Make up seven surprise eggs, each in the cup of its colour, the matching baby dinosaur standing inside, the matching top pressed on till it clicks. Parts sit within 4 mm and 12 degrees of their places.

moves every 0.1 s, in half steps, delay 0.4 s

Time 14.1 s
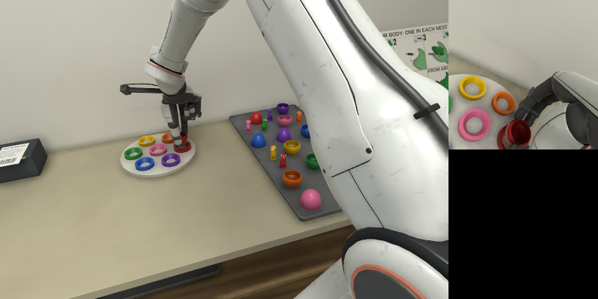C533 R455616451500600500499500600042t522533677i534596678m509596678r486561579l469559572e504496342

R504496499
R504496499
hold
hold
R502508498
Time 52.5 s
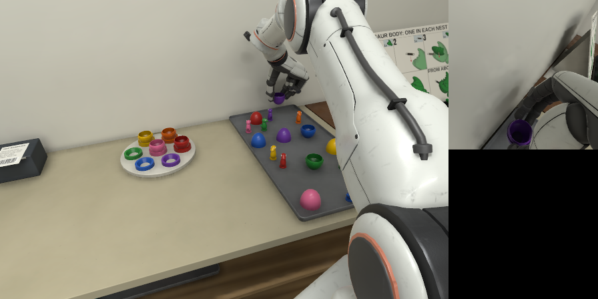C533 R539608502485595526587501550042t521534677i534597678m509597677r486559581l469559573e530519366

R442488454500502500500
R420486442
R414494437
R412498430498502500500
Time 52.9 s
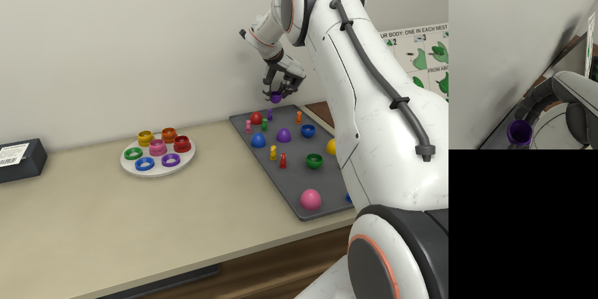C533 R538607501485596525587501550042t521534677i534597678m509597678r485560580l469560573e529518365

R414500428
R414500428498502500500
R416502431
R416500431498502502500
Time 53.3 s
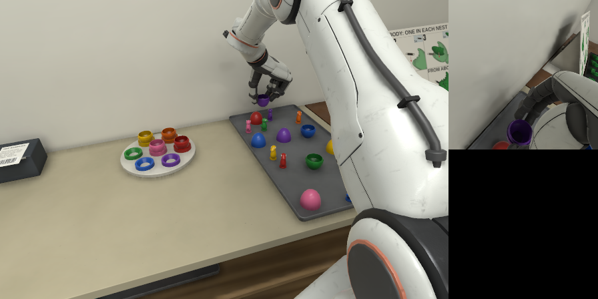C533 R522606490485595526587500549042t521534677i534597678m509597678r485560580l469560573e523507358

R418498431
R416496429498502500500
R414498427498502500500
R414500430
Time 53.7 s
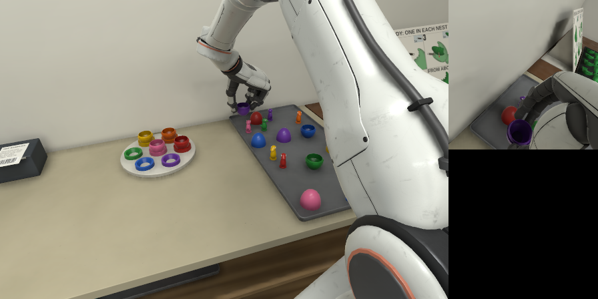C533 R504606475486595526588500548042t521534677i534597678m509597678r485560580l469560573e515500351

R415500435498502502500
R413498434
R413500432
R416506431498502500500
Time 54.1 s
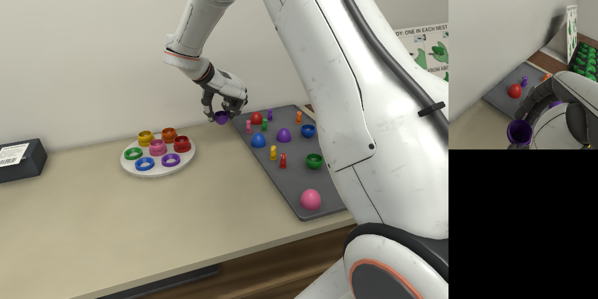C533 R485606460486595526589500546042t521534677i534597678m509597678r485560580l469560573e508495343

R416514431
R424532441
R434548451498500502500
R463554470
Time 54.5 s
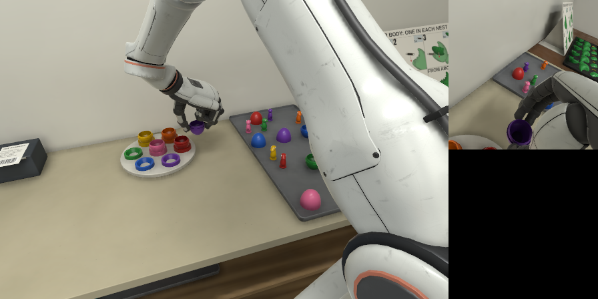C533 R467606445486595526589500545042t521534677i534597678m509597678r485560580l469560573e500494337

R488550490
R500534498500500502500
R500516500
hold
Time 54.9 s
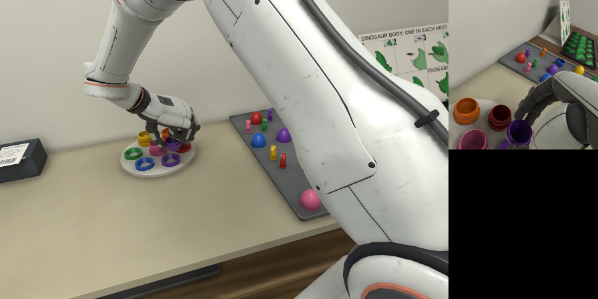C533 R450613432488596526590500543042t521534677i534597678m509597678r485560580l469560573e491497334

hold
R502500498t500507498i500497499m500497499
R502498498t500502500i500499500m500499500
Rt500499500i500501500m500501500
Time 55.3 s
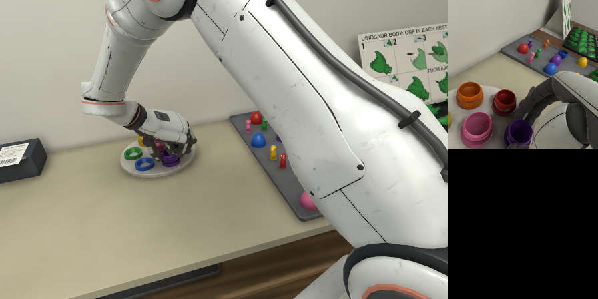C533 R448620431487596526590500543042t521534677i534597678m509598678r485560580l469560573e488501335

Rt500499500m500501500
R500496498t500498500i500502500m500502500
R502488498t500498500i500503500m500503500
R506464501498494500500t500495500i500506500m500506500r500499502l500499502
R517442505496486499500t500495500i500506500m500506500r500498506l500500504
R546432515496478497500r500499505l501498505
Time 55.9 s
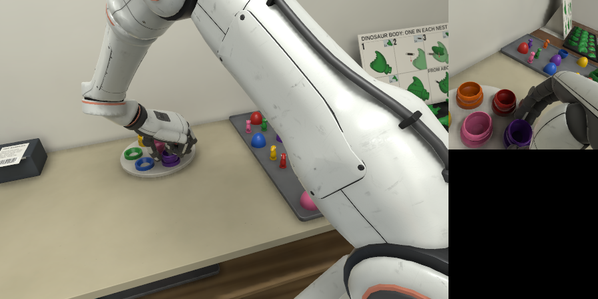C533 R448620431487596526590501543045t521533677i534599678m509599678r485560580l469560573e488501335

R579440521494470497500i499502500r500498509l502497508
R599462527493468497500l501497505
R607480529495468495500r500499506l501498504
R608494529495468495500l500500502
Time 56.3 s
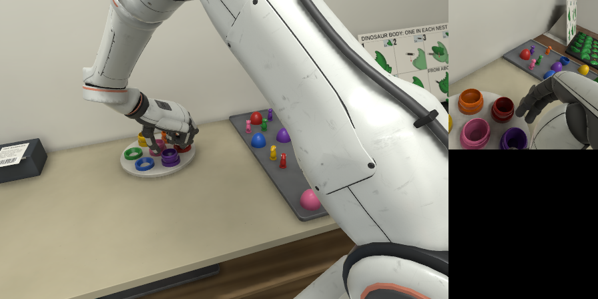C533 R451612432486596524587501550056t521527677i534605678m509605678r486559584l468559576e491496333

R608496529495468495500l501500502
R604496530497468493500r500500501
R606494533497468493500
R608496531497468493500l500500501
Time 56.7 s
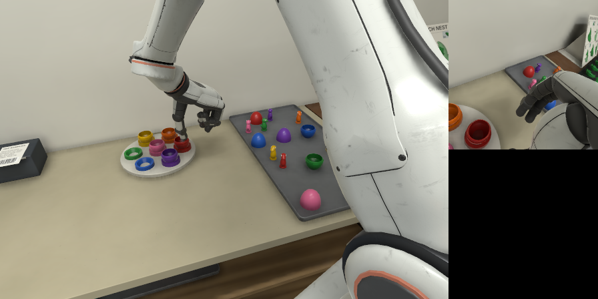C533 R472605438484598515572501570058t521527677i533606678m509606678r486557592l470555583e506486330

R610498529497468493500
R599498525499472494500
R587496523501476494500
R574496518501478496500
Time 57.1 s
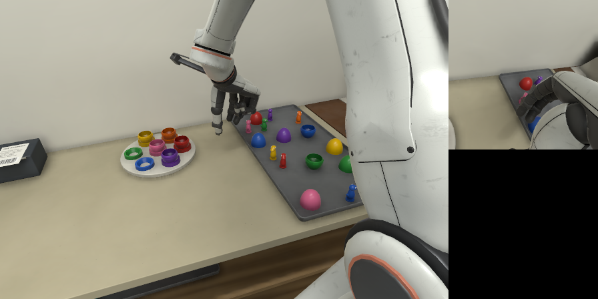C533 R495604445486599507552501586058t521527677i533606678m509606678r486557594l470555584e519482330

R566496517499480496500
R562496516499482496500
R561498514501482496500
R560498516501482494500
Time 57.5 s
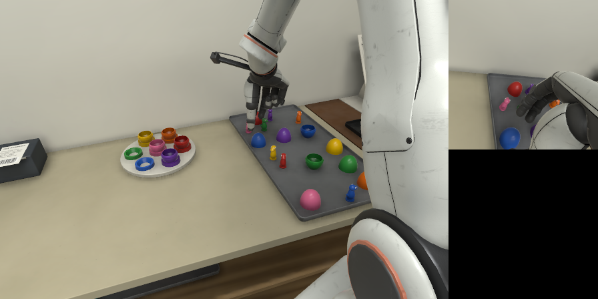C533 R516605451489599503532501595058t521527677i533606678m509606678r486557594l470555585e529481332

R558496515501482494500
R556496515501482496500
R558498515501482496500
R562502516501480496500
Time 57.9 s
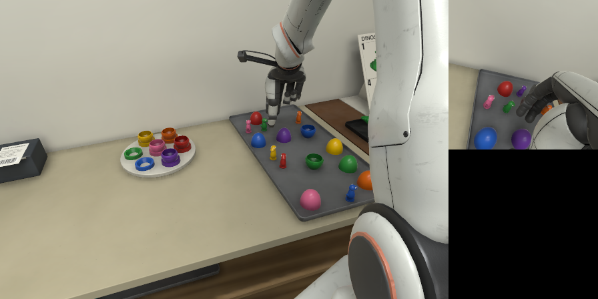C533 R530604455492600501518501598058t521527677i533606678m509606678r486557594l470555585e535482334

R568504515501478496500
R571510514501476494500
R564528514501476494500
R553542512503478494500
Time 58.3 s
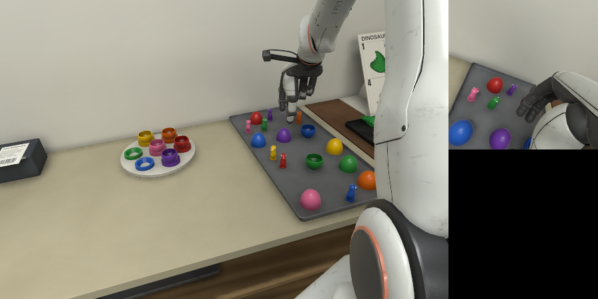C533 R542604459495600499504501600058t521527677i533606678m509606678r486557594l470555585e540485338

R531530506503486496500
hold
R498496498
hold
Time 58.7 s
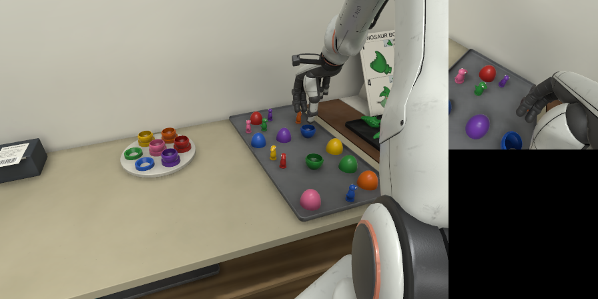C533 R557609463499600499486501599058t521527677i533606678m509606678r486557594l470555585e548490343

R498504498500500500500
R496518497
R496534499
R498540500
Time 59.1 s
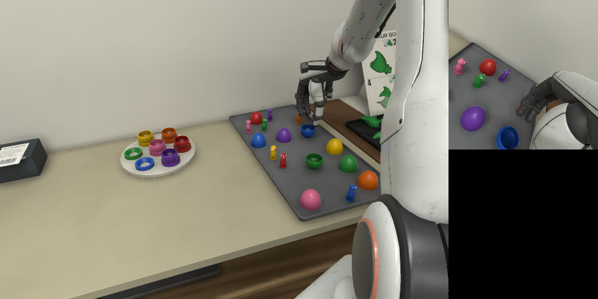C533 R560612463500600500482500598058t521527677i533606678m509606678r486557594l470555585e550493346

R498538500
R498524498
R499516496
hold
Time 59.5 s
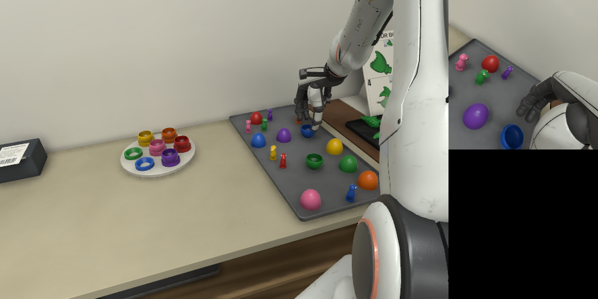C533 R559617464500600499482501598058t521527677i533606678m509606678r486557594l470555585e551494348

R498500498
hold
hold
Rt501503500i500497500m500497500
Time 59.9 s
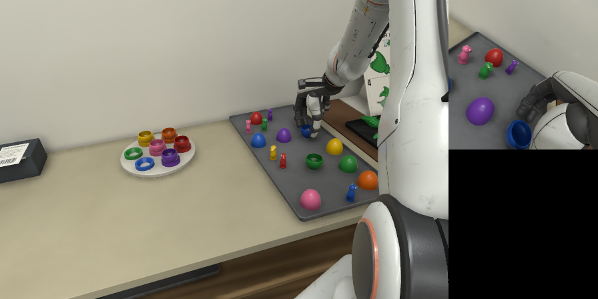C533 R559623464500600500482501598058t521527677i533606678m509606678r486557594l470555585e551497350

Rt501505500i500495500m500495500
Rm500495500
Rt500504500i500495500m500495500
Rt500504500i500495500m500495500
Rt500504500i500495500m500495500
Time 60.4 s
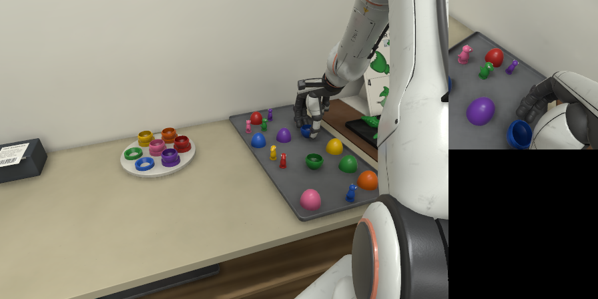C533 R559623464500600500482500598055t521528677i533605678m509605678r486557594l470555585e551497350

Rt500499500i500495500m501500500
Ri500495500m500501500
Rt500503500i501500500m500499500
Rt500508499i500500499m499496499r500500498l501500498
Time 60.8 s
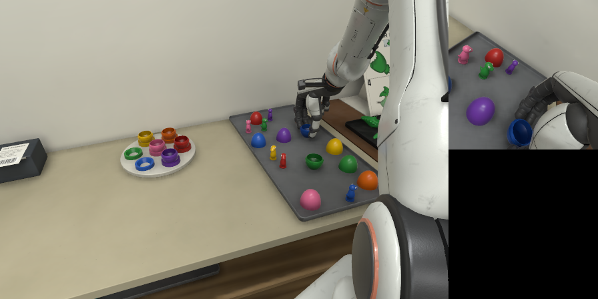C533 R559623464500600500482500598044t522533677i533598678m509598678r486557594l470555585e551497350

R500496498t501512498i499498499m500495499r500500496l501500496
R500490498t501511498i499496499m500494498r500500496
R500478498i499495499r500500496l501501496
R497458495500498500500r500500496l501501496
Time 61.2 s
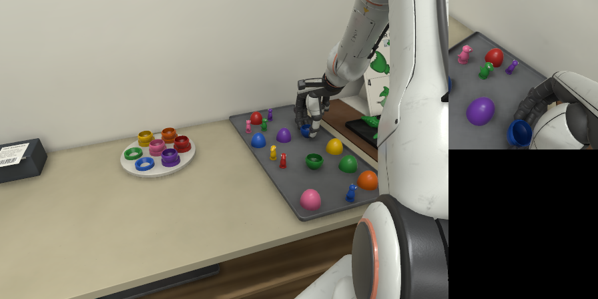C533 R559623464500600500482500598043t521532677i534596678m509598678r486557594l470555585e551497350

R485442493500494500500r500501496
R452436485500492500500r500501496l500501497
R431444479500492500500r500501496l500501497
R452468485500494500500
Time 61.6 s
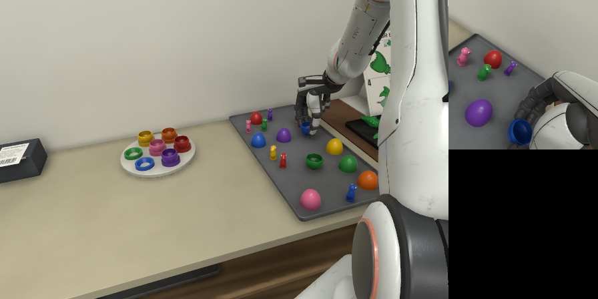C533 R559620464500600500482500598041t522534677i533596678m509598678r486557588l470556580e551497350

Rt500510498r500501497l500501497
R500500498498500502500
Rr499502498l500501498
hold
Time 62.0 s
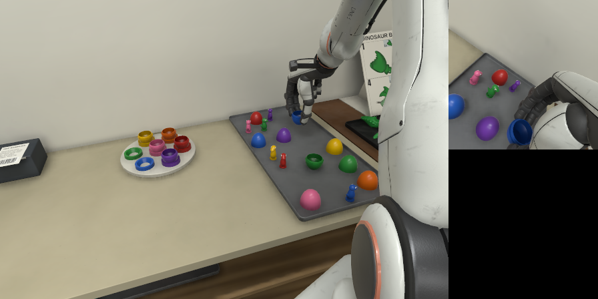C533 R549608461501600501476499597041t522534677i533596678m509598678r486557583l470558575e547490343

R493496497
R463494489500496500500r500502499
R428490482500492500500
R407490476500490500500
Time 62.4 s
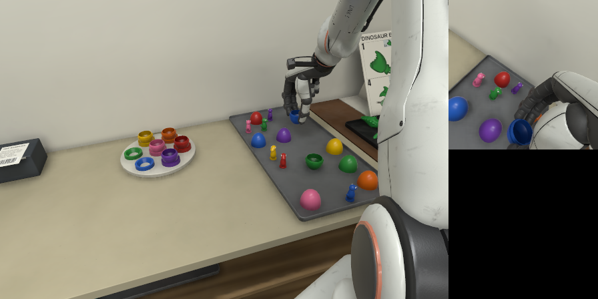C533 R548608461500600500476500597041t522534677i533596678m509598678r486559581l469559573e546489343

R403492473500488500500
R400496471500488500500
R396500470500488500500
R397498472500488500500
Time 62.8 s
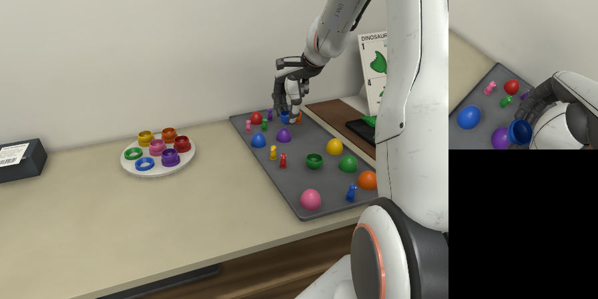C533 R538607458500600500472500596041t522534677i533596678m509598678r486561580l469559572e543487341

R397498474500490502500
R401498473500490502500
R400500469500488502500
R398496470500488502500
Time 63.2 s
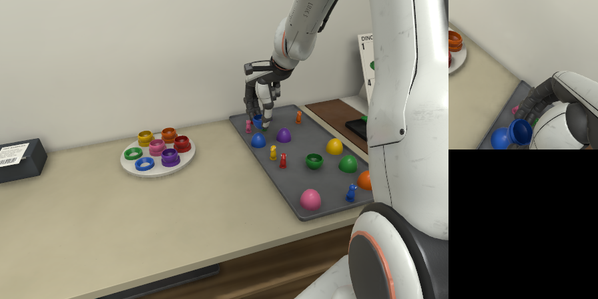C533 R515606452501600500464501593041t522534677i533596678m509598678r486561580l469559572e536484337

R395494472500488502500
R395496472500488502500
R394498469500490502500
R396498470500490502500
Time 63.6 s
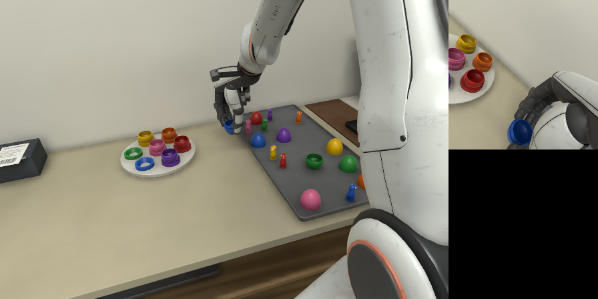C533 R493606446501600500456501590041t522534677i533596678m509598678r486561580l469559572e528483335

R400496471500488502500
R399496473500488502500
R397498474502488502500
R401504475502490502500
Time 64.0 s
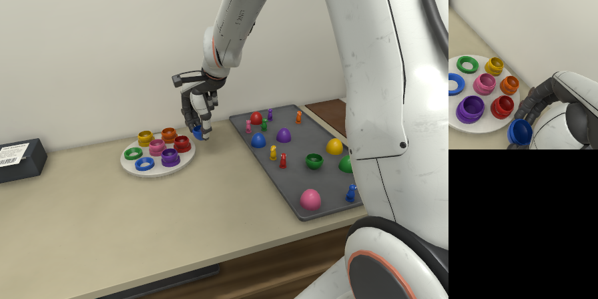C533 R470606440501600499449501586041t522534677i533596678m509598678r486561580l469559572e520483333

R401516473500490502500
R410534472500488502500
R425550477500490502500
R460552488502494502500
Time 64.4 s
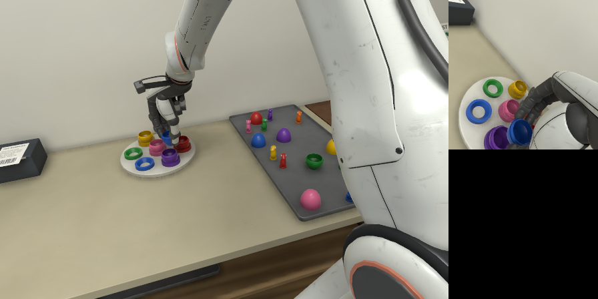C533 R448606434501600500441501581041t522534677i533596678m509598678r486561580l469559572e512485333

R489546494
R502530498
R502512500
R502504498
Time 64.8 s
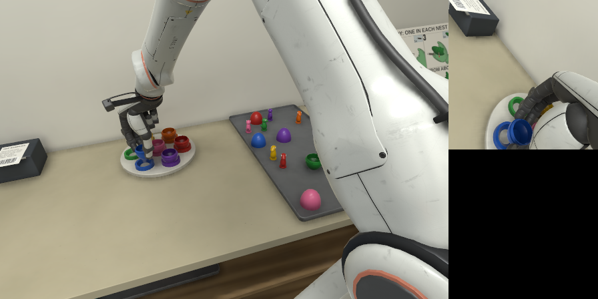C533 R429615429501600499436502576041t522534677i533596678m509598678r486561580l469559572e503491336

hold
hold
R502500498t501507499i500497500m500496499
R502498498t500502500i500499500m500499500
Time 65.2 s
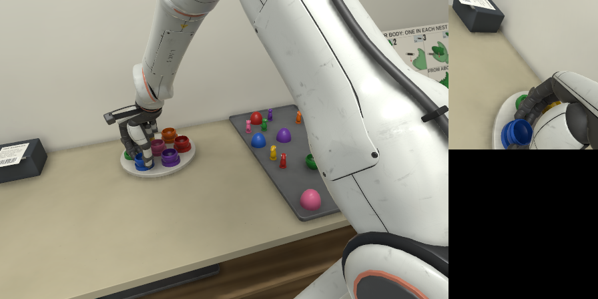C533 R429620429500600500435500576041t521534677i533595678m509598678r486561580l469559572e501494338

Rt500499500i500501500m500501500
R500498498t500499500i500502500m500501500
R500494498t500498500i500502500m500502500
R502486498t500498500i500502500m500502500
R506466499t500494500i500507500m500506500r500499502l500499502
R517448497i500507500m500506500l500499504
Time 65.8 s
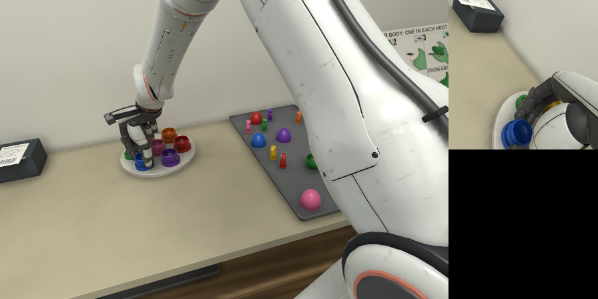C533 R429620429500600500435500576044t521533677i533597678m509599678r486561580l469559572e501494338

R548442495i500506500r500497508l500498504
R581450491r500498505l501498508
R599466493l501500505
R607484494r500500503l501500504
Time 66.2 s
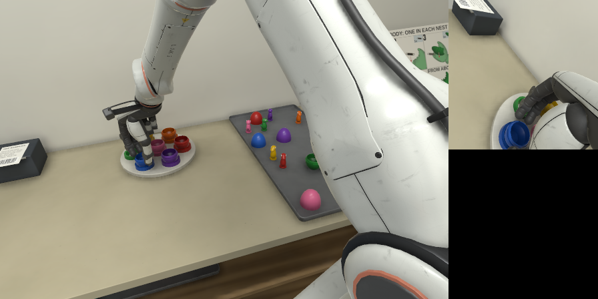C533 R429616428500600500435500576053t521529677i534602678m509604678r486560581l469558573e502493337

R609498494l500500502
R609502493r500500503l500500502
R609502493r500500503l501500502
R609502494r500500503
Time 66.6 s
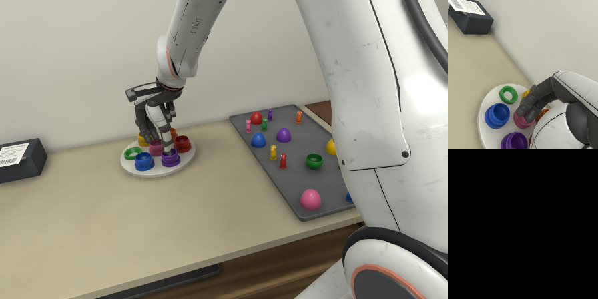C533 R447606427500600501435499576058t521527677i534606678m509606678r486558587l469557581e511484330

R609502493r500500503l501499501
R608502490r500499502
R610500491
R610498491
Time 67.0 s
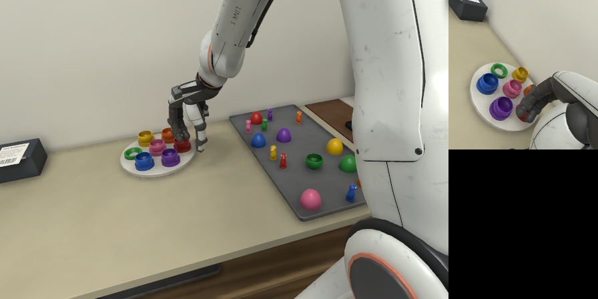C533 R470606426499600501435499576059t521526677i534606678m509606678r486558591l470556584e521479327

R608500488
R610502489
R610502489
R606500490
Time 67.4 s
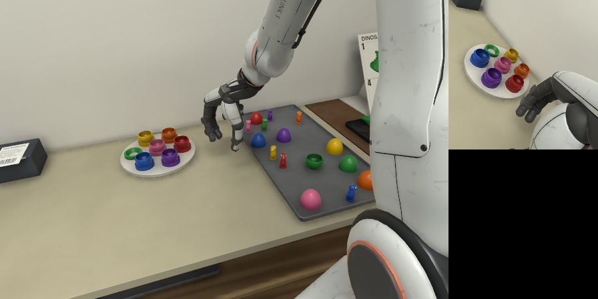C533 R494606425499600501435499576059t521526677i534606678m509606678r486557594l470556584e530477324

R610502489
R610502489
R610506491
R603512491
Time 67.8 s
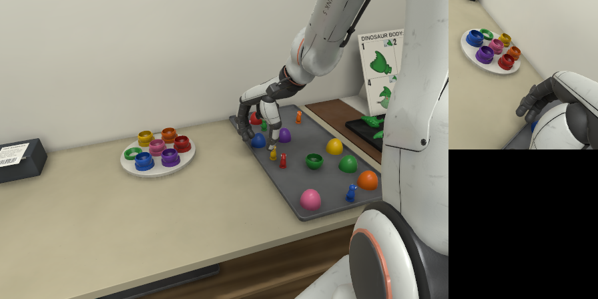C533 R517606423499600501435499576059t521526677i534606678m509606678r486557594l470556584e538476322

R589524491
R567532492
R540522495
R511506498
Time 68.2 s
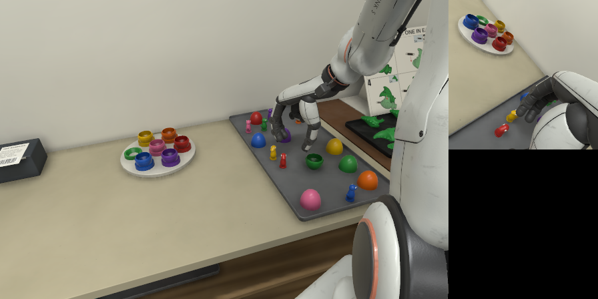C533 R541607421499600501435499576059t521526677i534606678m509606678r486557594l470556584e545476322

hold
hold
hold
hold
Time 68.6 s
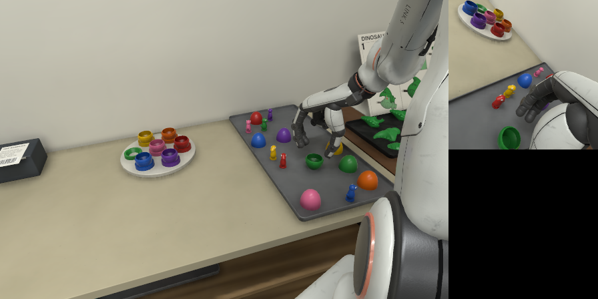C533 R553612420499600500435499576059t521526677i534606678m509606678r486557594l470556584e552479326

R500514500
R502530502
R502538502
R500534502
R498526500
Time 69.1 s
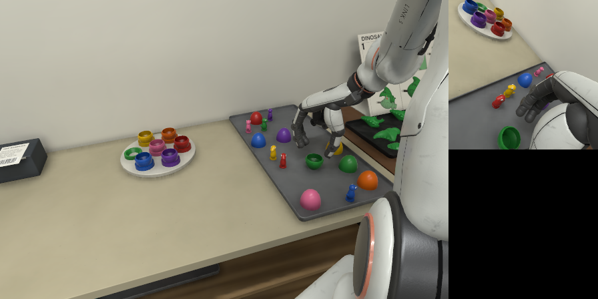C533 R553612420500600500435500576059t521526677i534606678m509606678r486557594l470556584e551479326

R500516498
R500506498
R500500498
hold
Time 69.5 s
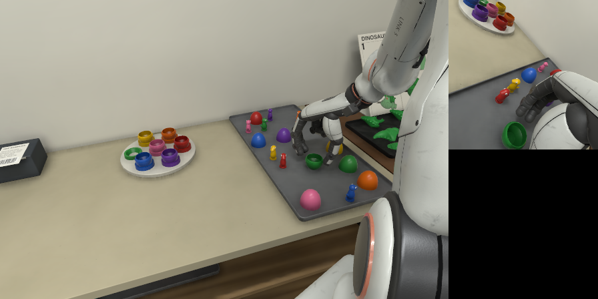C533 R553620421500600499435500576059t521526677i534606678m509606678r486557594l470556584e553482331

hold
Rt500503500i500497500m500497500
Rt500506500i500495500m500495500
Ri500495500m500495500
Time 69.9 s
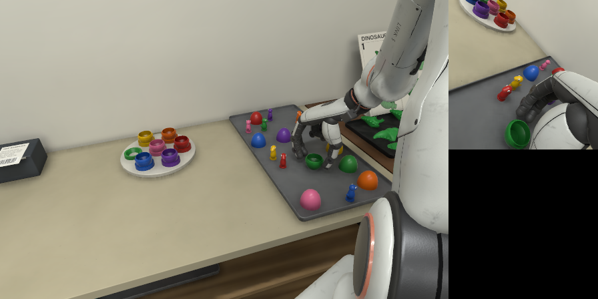C533 R553622421500600500435500576059t521526677i534606678m509606678r486557594l470556584e554483332

Rt500505500i500495500m500494500
Rt500504500i500495500m500495500
Rt500505500i500495500m500494500
Rt500500499i500500499m500494500
Rt500503499i500499499m500499499
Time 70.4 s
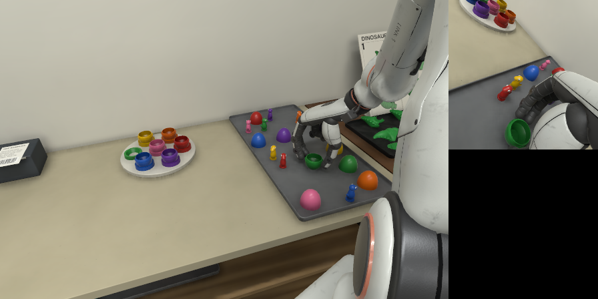C533 R553622421500600500435500576049t521531677i534602678m509602678r486557594l470556584e554483332

Rt501508499i500497500m500499499r500501498l500500499
R500490500t501512498i499495500m500497498r500500496l501500496
R498478500t501511498i499494499m500495498r500500496
R494458499500498500500t501511498i499493498m500494498r500500496l501501496
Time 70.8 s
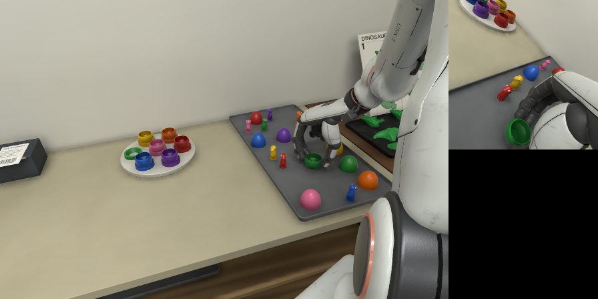C533 R553622421500600500435500576043t521533677i534598678m509596679r486557594l470556584e554483332

R484444501500494500500r500500496l501501496
R452440507500492500500r500500496
R429448511498492500500i499494499r500501496l500501497
R446468508498494500500r499501496l500501497
